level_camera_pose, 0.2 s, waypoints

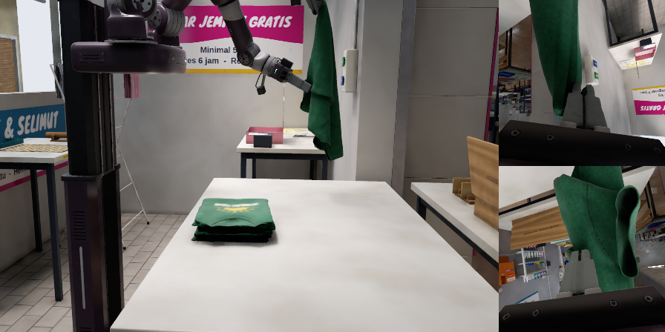R 188 23 1550, 85 48 -21, 24 0 97, 3. L 219 -225 1583, 40 57 71, -76 -23 61, 7. Base. Camera 400, 0 18 98, 100 -1 0
R547506638585548479524500597003 L555444646540557571424477561007 B500500500

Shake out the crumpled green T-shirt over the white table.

R546505637586548481521501598000 L555444647543556571427475563004
